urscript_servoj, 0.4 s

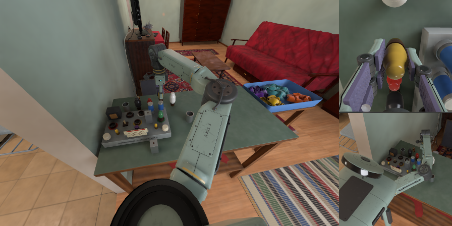R joints 45 103 -86 76 -78 97 -58, 819 -64 103, 0 0 -100, -100 0 0, 28. Torso joints 618. Base. Camera 236 -15 529, 69 -13 -71, -18 -98 0
servoj([0.7875, 1.7991, -1.5055, 1.3227, -1.3612, 1.6900, -1.0187])
rq_move(195)
set_torso([0.618])
set_base([0.000, 0.000, 0.0000])

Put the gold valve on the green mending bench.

servoj([0.7974, 1.7355, -1.5563, 1.3597, -1.4130, 1.6202, -1.0078])
rq_move(211)
set_base([0.000, 0.000, 0.0001])
